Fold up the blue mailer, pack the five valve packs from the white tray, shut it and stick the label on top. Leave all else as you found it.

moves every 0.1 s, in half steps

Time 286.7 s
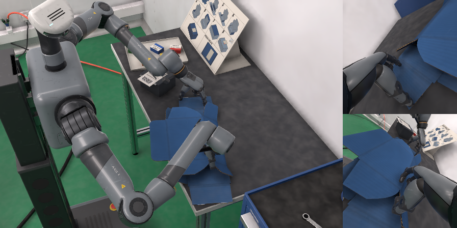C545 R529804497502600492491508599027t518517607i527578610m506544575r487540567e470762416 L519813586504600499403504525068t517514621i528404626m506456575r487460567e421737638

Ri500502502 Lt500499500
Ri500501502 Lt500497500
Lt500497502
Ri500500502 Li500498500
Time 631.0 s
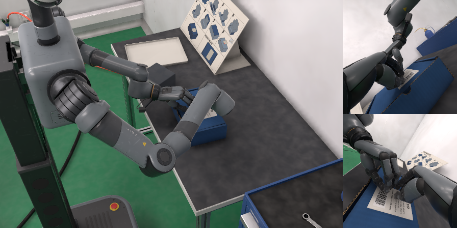C545 R523792557482595527489471595008t518533625i524558625m506557625r486558621e485748451 L512793553568573491428569510002t517460622i525441625m506442625r487460567e391761614

R513514518t499493501 Lt500512503
R519514516t497496500 Lt500513503
R524514514t496498499 L505514503t500514503
R526512511t495499499
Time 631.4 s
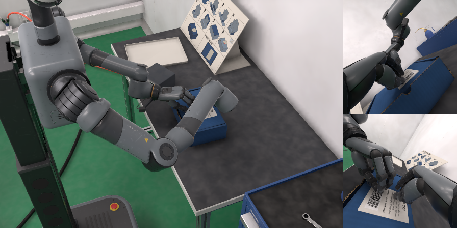C545 R527792560481595527489471595009t519532625i524558625m506557625r486558621e487747455 L513793553568573491428569510003t517461622i525441625m506442625r487460567e391761614

R527510509t495499499 L504514502t499515503
R526508502 Lt499516503
R522508496t494500500 Lt499517503
R517508488t496500500
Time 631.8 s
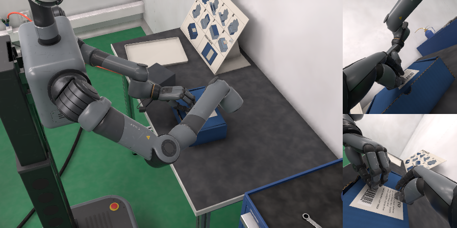C545 R531792560481594527489471595005t516536623i524558625m506557625r486558621e488746458 L513793553568573491428569510003t518461622i525441625m506442625r487460567e391761613

R514508480 L502512501t499518504
R512508477 L502512501t498519504
R510508476
R510508476t500496501 Lt498519503
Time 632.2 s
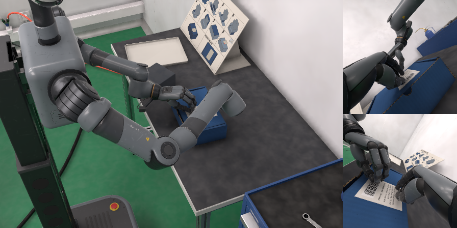C545 R532792555481594527489470595003t515538623i524558625m506557625r486558621e488746456 L513792553568573491428569510004t517462623i525441625m506442625r487460567e391761614

R509510478 L501514503
R507510481t500495502 Lt498520503
R505508485t500494502 L501512503
R503508490t500492503 Lt498520503
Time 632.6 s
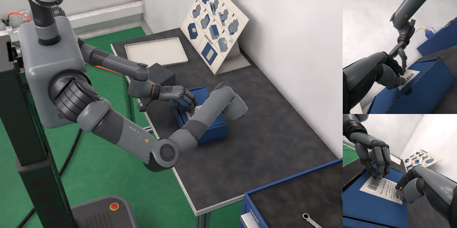C545 R534793552481594527489470595001t516540622i524558625m506557625r486558621e487746454 L513792553568573491428569510005t517463624i525441625m506442625r487460567e391761614

Rt500491502 Lt498520502
Rt500490503 Lt498520502
Rt500489502 L499514502
Rt500489503 L500512500t498520503
Rt500488502 L499512497
R502510496t500488503 L502510492
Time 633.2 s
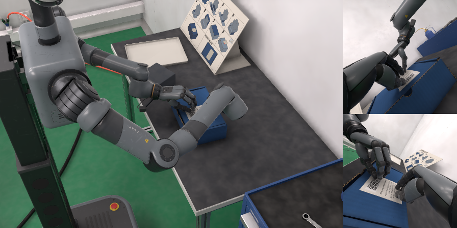C545 R534793552481594527489470595002t517539623i524558625m506557625r486558621e487746453 L513792553568573491428569510007t517465624i525441625m506442625r487460567e392761614

L505512487
Rt500488503 L507512481t499519502
R502512496t500488502 L508512475t501518502
Rt500488502 L511512474t502517502
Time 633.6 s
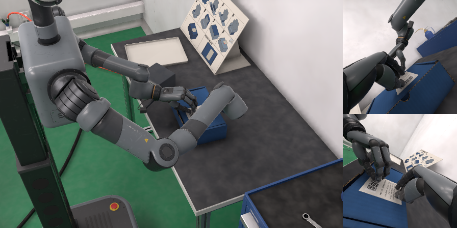C545 R533792552482594527488470595004t517537624i524558625m506557625r486558621e488746453 L514791550568573491428569510010t513468624i525441625m506442625r487460567e394762612

L511512474t504514502
R503512495 L511510474t504513502
L508510479t505511502
Rt500488502 L507510486
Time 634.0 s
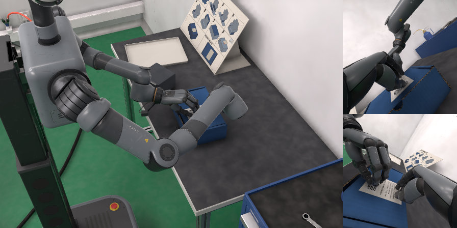C545 R534792552482594527488470595004t517537623i524558625m506557625r486558621e487746453 L515791545568573491428568510012t515470625i525441625m506442625r487460567e397763610

Rt499487502 Lt504508501
Lt504507501
Lt504505501
Lt503505501
R500510496 L504508497t502504501
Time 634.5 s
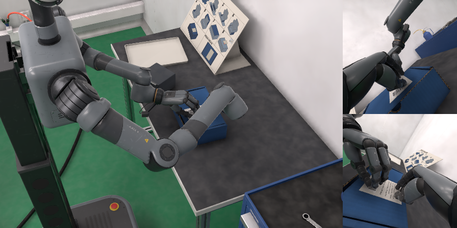C545 R534792552481594527489470595005t518536623i524558625m506557625r486558621e487746453 L516791544568573491428568510011t518469624i525441625m506442625r487460567e397764610

R500498496t498488503 L504496497t501503501
R502482496t498485502i500504500m500504500r500504500 L504480497t500506500i500496500m500496500
R504464493t499485501i501506500m500506500r499506500 L502460501498498495500t499506500i501495500m500494500
R502450492t500499499i500502500m500503500r500502500 L499448506499494488500t498498499i500498500m500497500
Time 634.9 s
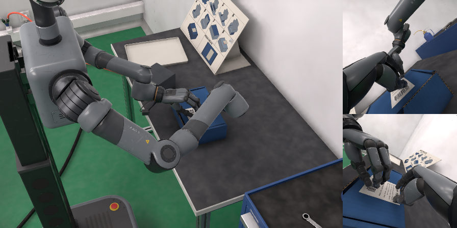C545 R534788551481594527489471595022t516522625i525561624m506560624r486561621e488745452 L517787544568572491428569510019t519474625i525439624m506439625r487460567e398763611

R502450487t501503499i501506500m500506500r500505500 L494446512499494484500t498500499i501494500m500494500e471508487
R505454482t501507499i500503500m500503500r500503500 L492448521499494479500t499497499i500497500m500497500e461510485
R507456477t501499499i501508500m500508500r499508500 L494450526499492479500t499505499i501492500m500492500e462510487
R510458471t500501499i500502500m500503500r500503500 L496450529499492479500t500501500i500498500m500498500e464510486
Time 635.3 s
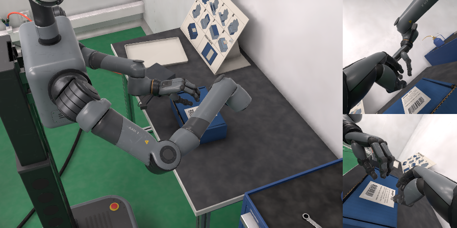C545 R535778547482595527489471595024t517526624i525566625m506566624r486566621e489741448 L515775548578562494438578506023t517473624i525434625m506433625r487460567e391764609

R509460469t500495499i501506500m500507500r499507500 L494450529499492479500t500506500i501494500m500494500
R507460468t500499500i500502500m500502500r500502500 L491452531499492479500t500502500i500498500m500498500
R504462466t500493500i501507500m500507500r499507500 L491456536499492479500t500507500i501493500m500493500
R506462462t500498500i500502500m500502500r500502500 L493458541498492477500t500502500i500499500m500499500
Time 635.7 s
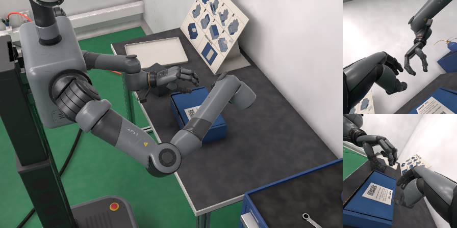C545 R537769540481594527489471595033t517522624i526571625m506572625r485572621e489738442 L514764556587550499450587502033t517478624i526428625m506428625r487460567e384766606

R506464458t500493500i501507500m500507500r499507500 L495460545498492477500t500506500i501494500m500494500
R502466456t500498500i500502500m500502500r500501500 L497462546499492479500t500502500i500499500m500499500e464512460
R501474462t500493500i501507500m500506500r499506500 L499468538499494484500t500507500i501493500m500493500e474512462
R501482471t500489500i501510500m500510500r499510500 L500478527499496488500t500511500i501489500m500489500e484510469
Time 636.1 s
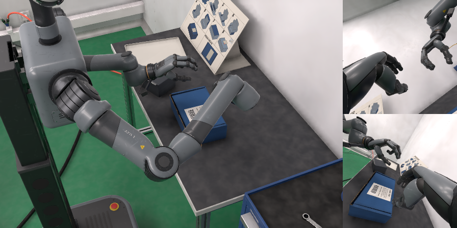C545 R537762531481594527489471595043t517517623i526577625m506577625r485577621e488735436 L513755565593537503463593499043t517483624i526424625m506424625r487460567e376768599

R501490485t500484500i501515500m500515500r499515500 L501490516499496493500t500516500i501484500m500485500e494506481
Rt500482500i502516500m500517500r499516500 L501496507t500518500i502484500m500483500e497502492
Rt501485500i502517500m500518500r498517500 Lt500518499i502483500m500483500e500502496
Rt500485498i501515499m500516500r499515500 Lt500516498i501486499m500484500
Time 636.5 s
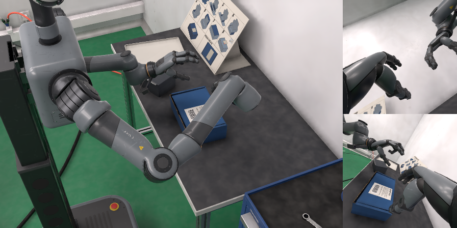C545 R538761529481594527489471595083t517497624i528597625m506597625r483596621e488735435 L513753567594534504466594498084t517503624i528403625m506403625r487460567e375769597

Rt500490498
Rr500505500 Li500497499
hold
hold
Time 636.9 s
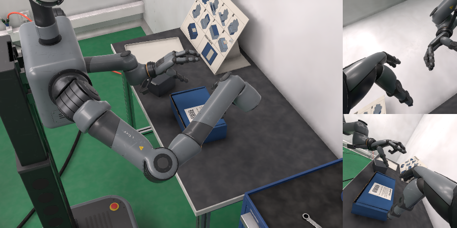C545 R537761529481594527489471595096t517487622i529604624m506607625r482607621e488735435 L513753567594534504466594498096t517513622i529395624m506393625r487460567e375769596

Li500499500
hold
hold
hold
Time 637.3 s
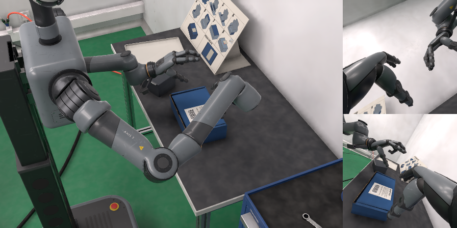C545 R538761529481594527489471595096t517487622i529604624m506607625r482607621e488735435 L513753567594534504466594498096t517513622i529394623m506393625r487460567e375769596

hold
